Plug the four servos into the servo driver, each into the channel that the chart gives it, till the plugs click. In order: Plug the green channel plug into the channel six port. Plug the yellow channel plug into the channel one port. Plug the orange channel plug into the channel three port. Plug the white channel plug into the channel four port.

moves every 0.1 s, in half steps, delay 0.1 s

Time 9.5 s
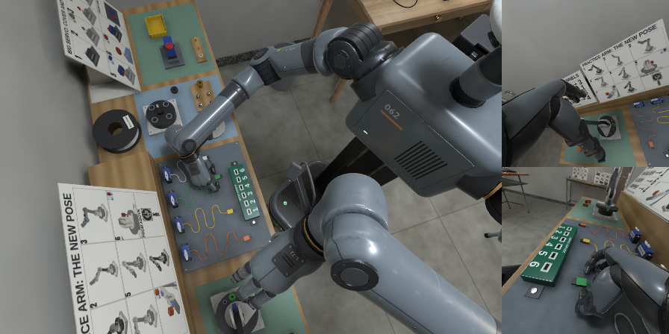C570 R480747326540591511514506401014t518525607i526567609m506544575r487540567e522678395 L512632254500600500575500566096t517513622i529394623m506393625r482393621e602601217

Ri500495500
Ri499495500
Rt499502500i499495500
Rt499502500i499495500
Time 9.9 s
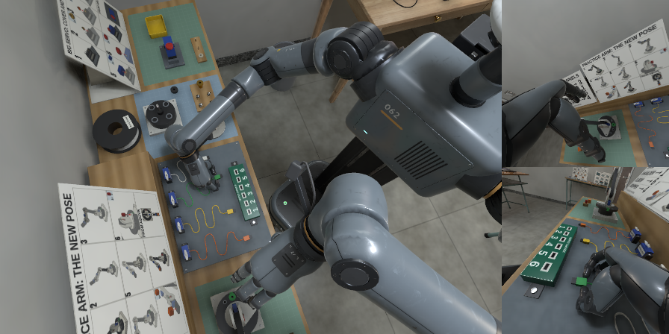C570 R480747326540591511514506401008t518528607i525561609m506544575r487540567e522678395 L513632254500600500575500566096t517513622i529394623m506393625r482393621e602601217

Rt499503500i499495500
Rt500503500i500498500
Rt500504498i500496497m500500498r500501499
Rt501510496i499491494m500500497r500500497
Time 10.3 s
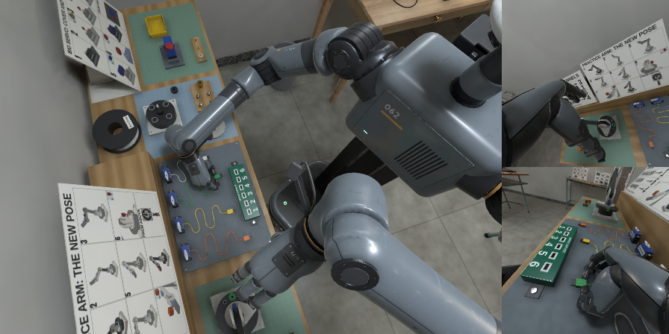C570 R480747326540591511514506401004t518530607i525558609m506544575r487540567e522678395 L513632254500600500575500566096t517513622i529394623m506393625r482393621e602601217

Rt502514494i499486491
Rt501510496i499490494m500500497r500500497
Rt501510496m500500497r500500497
Rt501512495i499488493m500500497r500500497
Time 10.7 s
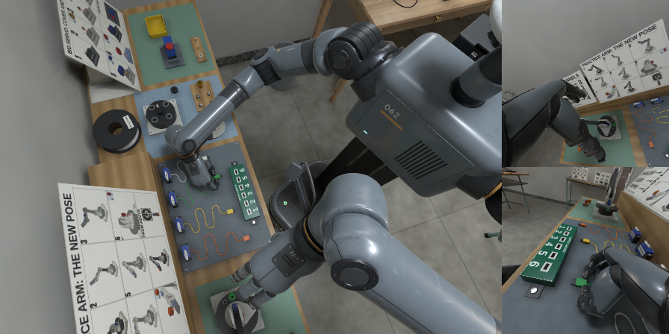C570 R480747326540591511514506401003t518531607i525557608m506544572r487540564e522678395 L512632254500600500575500566096t517513622i529394623m506393625r482393621e602601217

Rt501510496i499490494m500500497r500500497
Rt502512495i499488492m500500497r500500497
Rt502514494i499487491m500500497
Rm500500497r500501498
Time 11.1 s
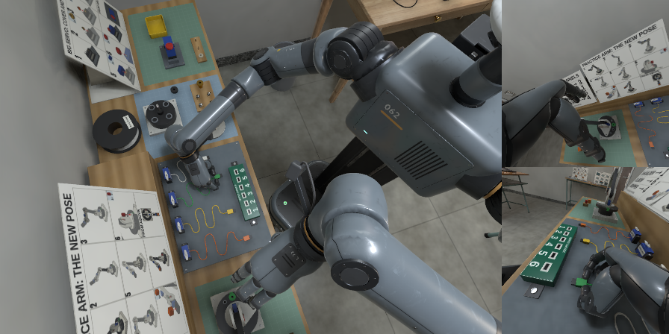C570 R480747326540591511514506401003t517531607i525557609m506544568r487540559e522678395 L512632254500600500575500566096t517513622i529394623m506393625r482393621e602601217

Rt502516494i499485491m500500497r500501498
Rm500500497
hold
R502498499m500501499r500501499
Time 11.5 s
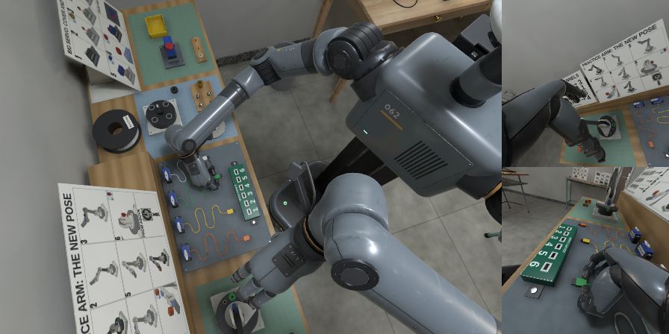C570 R480747326540591511514506401003t517531607i525557609m506544564r487541557e522678395 L513632254500600500575500566096t517513622i529394623m506393625r482393621e602601217

R502494499
R500486500497500508500t502513494i499486491r500502499
R500476500494500516500t501509496i499490494m500500499
R503470503491500524500t501506497i499492495
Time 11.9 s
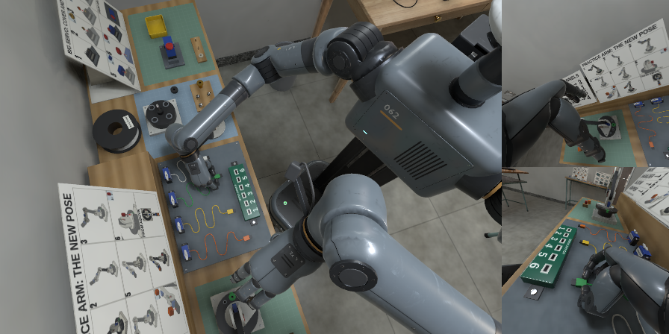C570 R480745326537592509513505401003t517532607i525557609m506545563r486543556e523677397 L512632254500600500575500566096t517513622i529394623m506393625r482393621e602601217

R504468505489500531500
R508468503488500533500
R512468503486502534500m500500501
R515470504486502534500
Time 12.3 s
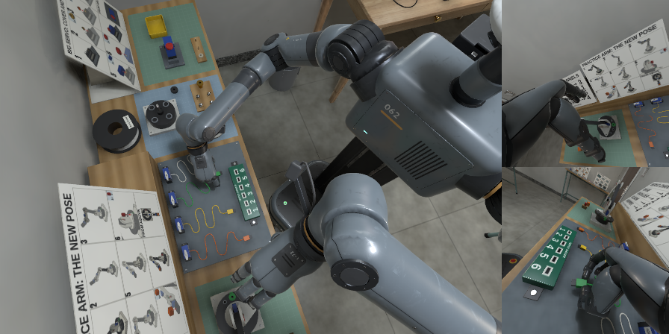C570 R480738326515599501513499401003t517531607i525557609m506545563r486543556e530676407 L512632254500600500575500566096t517513622i529394623m506393625r482393621e602601217

R519472505486500534500t502508497i499491495
R524474505486500534500t502507498i499492496
R525476507487500536500t502509497i499491495
R527480506485500537500t502510496i499489494
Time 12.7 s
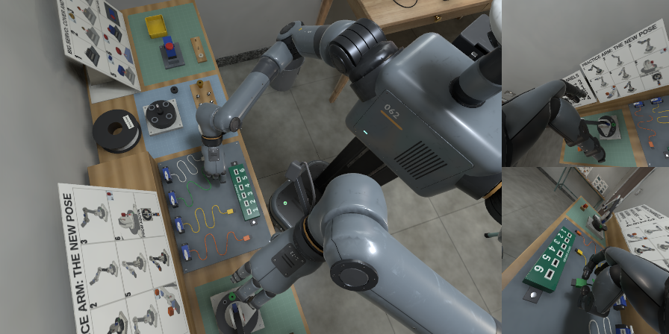C570 R484732327489599491513493401003t517531607i525557609m506545564r486543556e542674417 L512632254500600500575500566096t517513622i529394623m506393625r482393621e602601217

R527486506485500535500t502512495i499488493
R529490507486500534500t503514494i499487491
R529492507487500536500t503515493i499485490
R528494505487502536500t503514494i499487491
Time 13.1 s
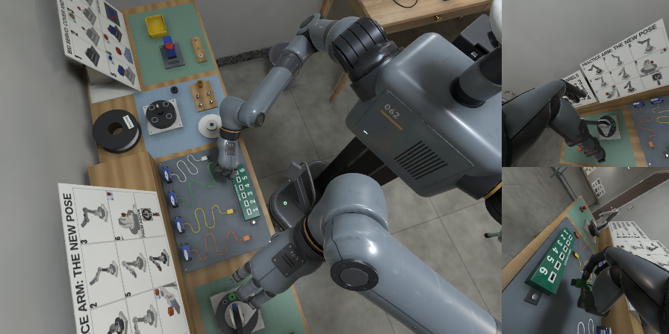C570 R489729328463591481516486402003t517531607i525557609m506545564r486543556e558672423 L512632254500600500575500566096t517513622i529394623m506393625r482393621e602601217

R527496506486502534500t503515493i499485490
R527500506487500536500t503516493
R525502507487500536500t502514494i499486491
R522506506487500536500t502512495i499488492
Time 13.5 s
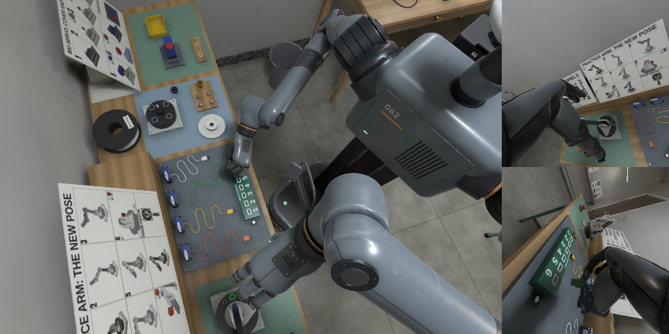C570 R494728329440576473520482404003t517531607i525557609m506545564r486543556e574670425 L513632254500600500575500566096t517513622i529394623m506393625r482393621e602601217

R519510505486500534500t501508497i499492495m500500499
R517512504486500534500t502508497
R515514504486502534500t502507497
R510514502487502532500
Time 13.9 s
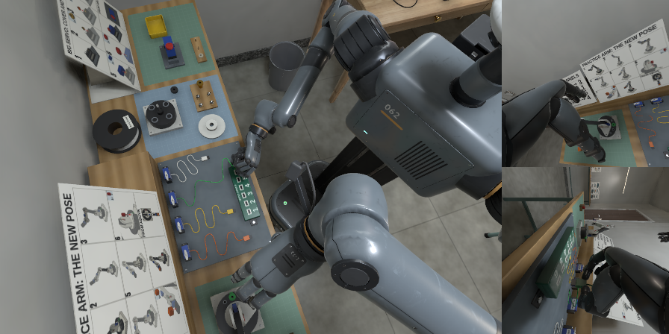C570 R497729330423555467525478406003t517531607i525557609m506545563r486543556e576664429 L512632254500600500575500566096t517513622i529394623m506393625r482393621e602601217

R505514502491500525500t502509496i499491494m500500501
R503516501496500515500t502507497i500492495
R500518500496500506500e478504499
R500514500
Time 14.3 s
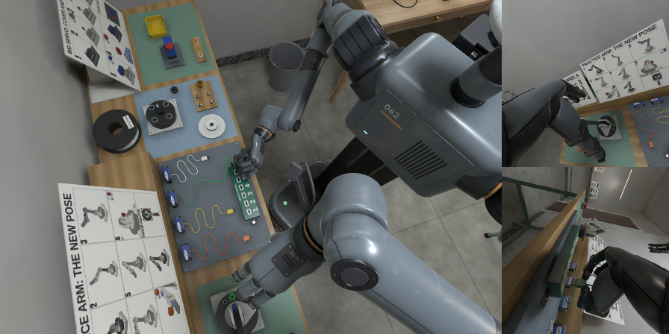C570 R498732331415540465527476407003t517531607i525557609m506545563r486543556e572663430 L512632254500600500575500566096t517513622i529394623m506393625r482393621e602601217

R500512500
hold
hold
hold
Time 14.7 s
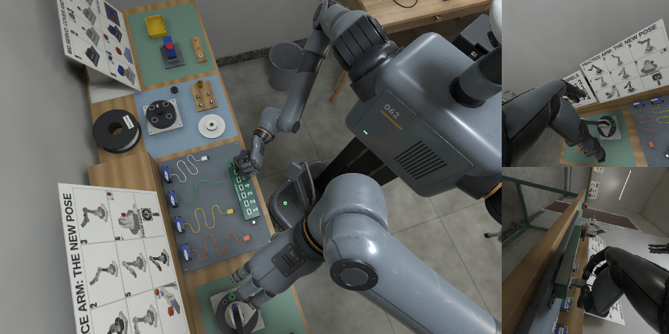C570 R498734330415539464528476407003t517531607i525557609m506545564r486543556e569664430 L512632254500600500575500566096t517513622i529394623m506393625r482393621e602601217

R500506500503500501500
R497510499
R499508498
hold
Rt502509497i499491495
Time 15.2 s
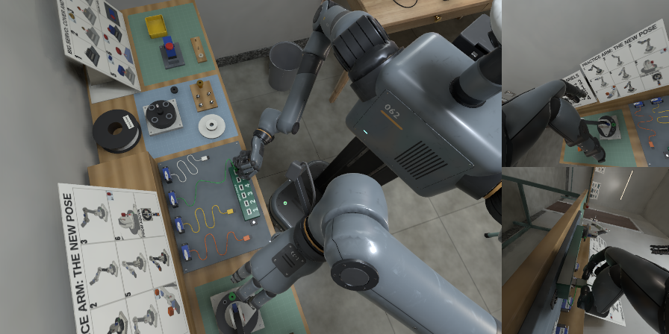C570 R498735330415539465528477407004t517531607i525557609m506545564r486543556e569665429 L513632254500600500575500566096t517513622i529394623m506393625r482393621e602601217

Rt502511496i499490494
Rt502512495i499488493
Rt503514494i499487492
Rt503515493i499485490
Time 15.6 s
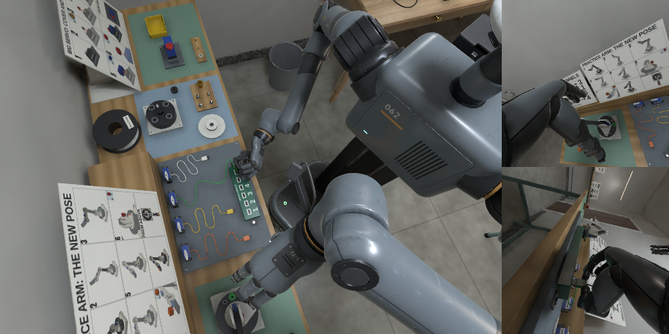C570 R498735330415539465528477407003t517531607i525557609m506545564r486543556e569665429 L513632254500600500575500566096t517513622i529394623m506393625r482393621e602601217

Rt504516493
hold
R501508502
R501514502
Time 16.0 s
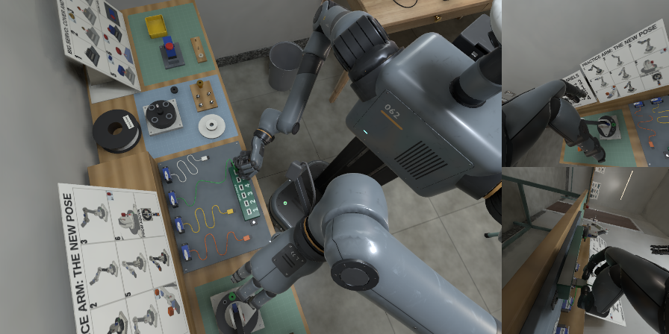C570 R498735330415539465528477407003t517531607i525557609m506545564r486543556e569665429 L513632254500600500575500566096t517513622i529394623m506393625r482393621e602601217

R500516500
R500516500
R501516502
R498514501
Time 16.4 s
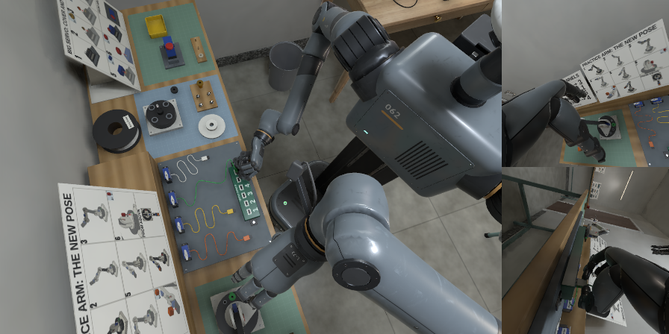C570 R498737330415539465528477407003t516531607i525557609m506545564r486543556e568666428 L513632254500600500575500566096t517513622i529394623m506393625r482393621e602601217

R501514502
R501514502
hold
hold
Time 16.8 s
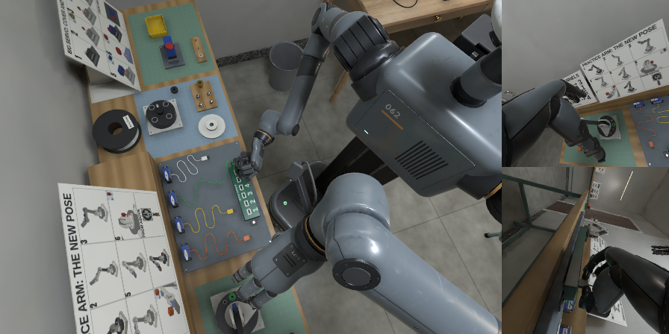C570 R498738330415539465528477407003t515532607i525557609m506545564r486543556e568666428 L513632254500600500575500566096t517513622i529394623m506393625r482393621e602601217

hold
R501508502t503508497i499492495
R503504501t501500500i500499500
R505498502t500499500i500501500
R508490503
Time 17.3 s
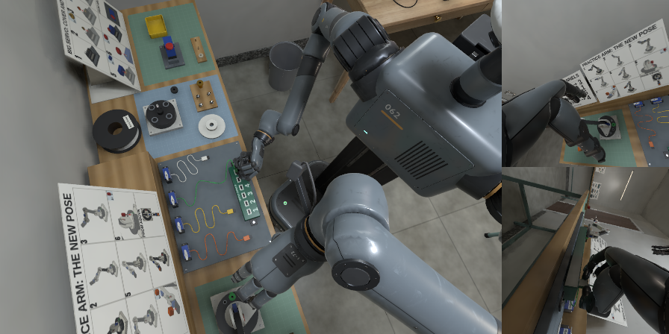C570 R498738330415539465528477407003t515532607i525557609m506545564r486543556e568666428 L513632254500600500575500566096t517513622i529394623m506393625r482393621e602601217

R511476504t500499500i500501500
R511462504t500500499
R511458504500500496500t501495501i501507500m500499505r500498504
R510458502502500490500t502492502i501511500m500500506r500499505
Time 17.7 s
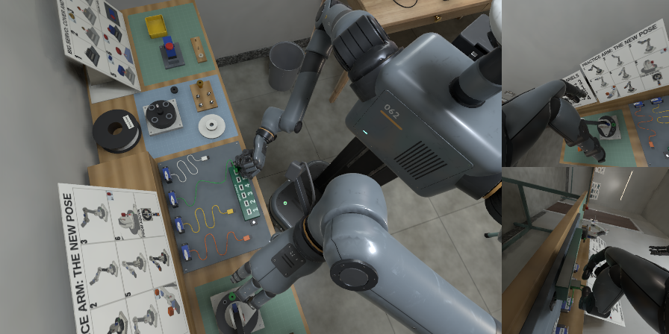C570 R500733331415540465528477407004t515530607i525558609m506545564r486543556e571663430 L512632254500600500575500566096t517513622i529394623m506393625r482393621e602601217

R504458498507500482500t502494501m500500506r500499505
R497460493510500474500m500500506r500499506
R494464485511500469500t501500499m500499505r500499505
R491472480511500465500r500499504e559550450
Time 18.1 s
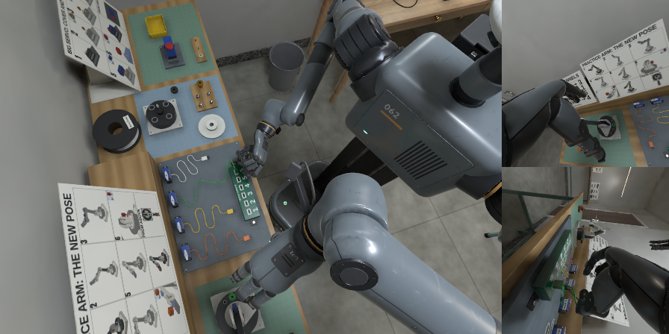C570 R501725331421552467525478406016t517524608i526568609m506544571r487541562e580660430 L512632254500600500575500566096t517513622i529394623m506393625r482393621e602601217

R487484475511502465500m500500502r500499502e538566438
R482494469511502465500e505572437
R480500463513500464500r500500501e474568444
R481502460513500464500e452562449
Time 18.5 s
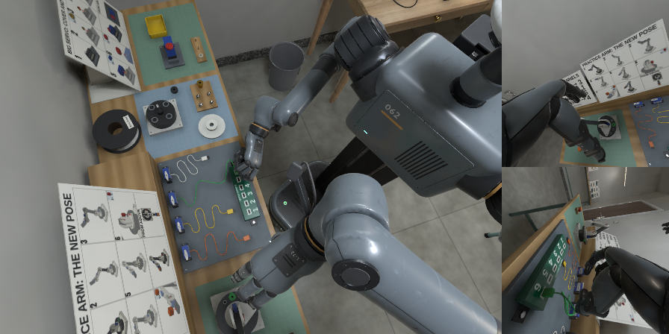C570 R499721326437573473519480404016t517524607i526569609m506544574r487540566e588673419 L513632254500600500575500566096t517513622i529394623m506393625r482393621e602601217

R481502456513502464500
R480502454511502465500
R481502451511500465500
R482502453512500467500
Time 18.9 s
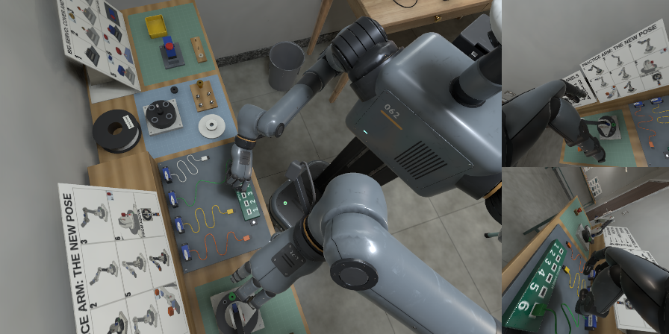C570 R496722316459589480513484402016t517524607i526569609m506544575r487540567e575685408 L512632254500600500575500566096t517513622i529394623m506393625r482393621e602601217

R485502454514500466500
R487506455513500464500
R488512457511502465500e430518443
R489520459511502465500e438514442
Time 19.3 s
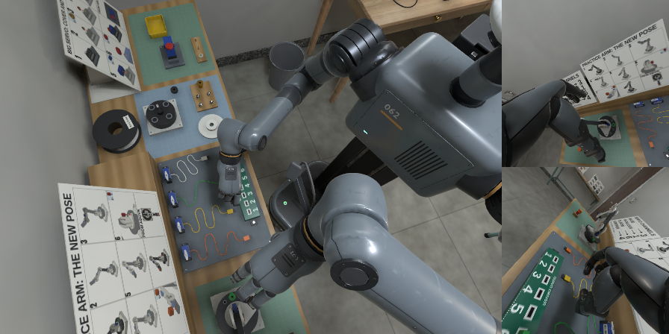C570 R493724307484598489510491401016t517524607i526569609m506544575r487540567e557691398 L512632254500600500575500566096t517513622i529394623m506393625r482393621e602601217

R490528463511500465500e443508444
R489534465512500467500
R492540471512500467500
R494542476511502465500
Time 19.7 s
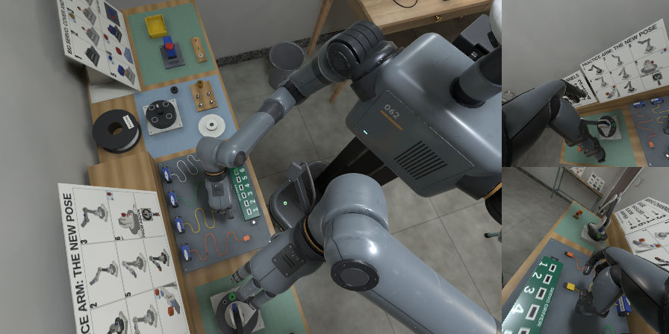C570 R491730299510600498508497400016t517524607i526569609m506544575r487540567e544693385 L512632254500600500575500566096t517513622i529394623m506393625r482393621e602601217

R497542484510502467500
R498538490511500469500
R498534494509500475500
R497528499504502485500
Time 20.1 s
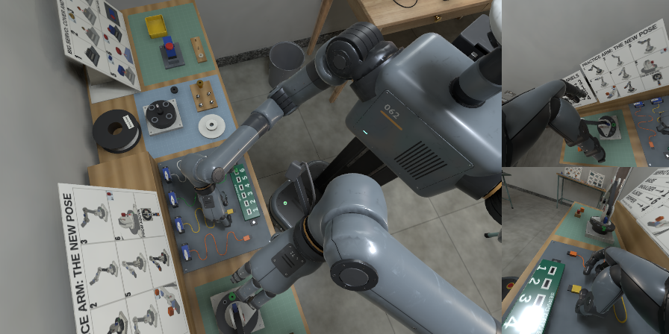C570 R491739295535594506508504400016t517524607i526569609m506544575r487540567e535692376 L512632254500600500575500566096t517513622i529394623m506393625r482393621e602601217

R500522500501502493500
R501516502501500497500
hold
R500502500
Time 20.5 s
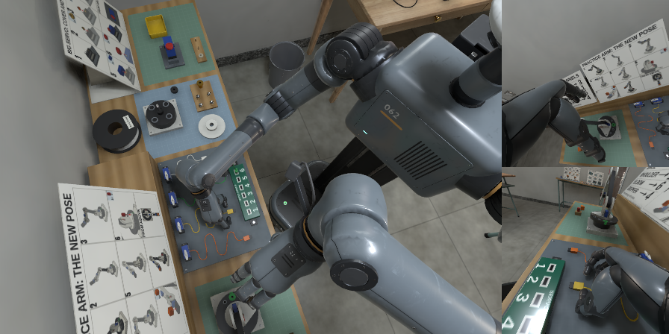C570 R491744295542590508507506400016t517524607i526569609m506544575r487540567e533691372 L512632254500600500575500566096t517513622i529394623m506393625r482393621e602601217

hold
hold
R503506501
R505514502500502500500
R505516502
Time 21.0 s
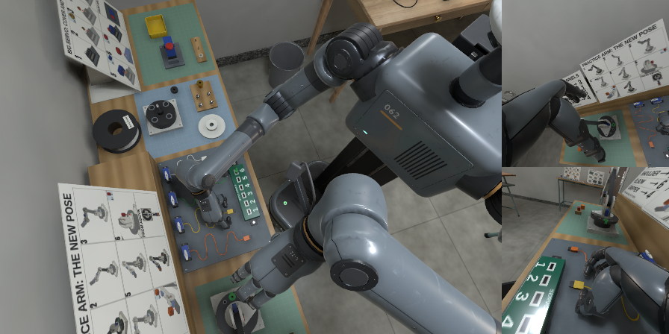C570 R491744295542590509507506400016t517524607i526569609m506544575r487540567e533692372 L512632254500600500575500566096t517513622i529394623m506393625r482393621e602601217

R504514500
R502508499
R500504500
hold
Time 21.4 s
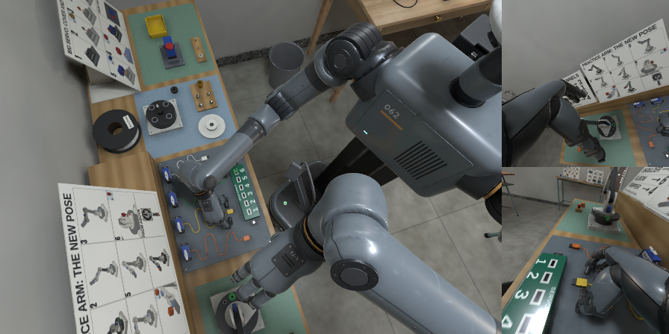C570 R492747295542590508507506400016t517524607i526569609m506544575r487540567e534692372 L512632254500600500575500566096t517513622i529394623m506393625r482393621e602601217

Rt500505500i500495499
hold
Ri500495500
Ri500495500
Ri500496500
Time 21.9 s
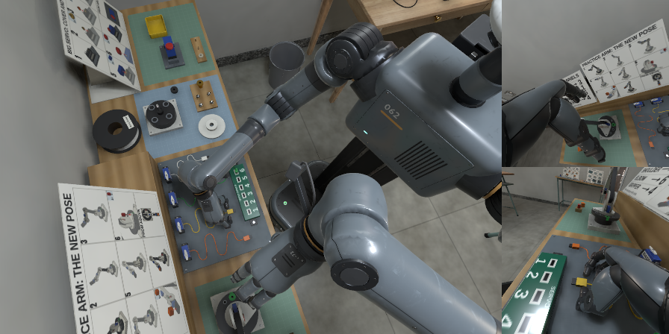C570 R492747295542590508507506400009t518528607i526564609m506544575r487540567e534692372 L512632254500600500575500566096t517513622i529394623m506393625r482393621e602601217

R500502500t500502500i500495500
Rt500503500i500495500
Ri499495500
Rt500501500i500498499
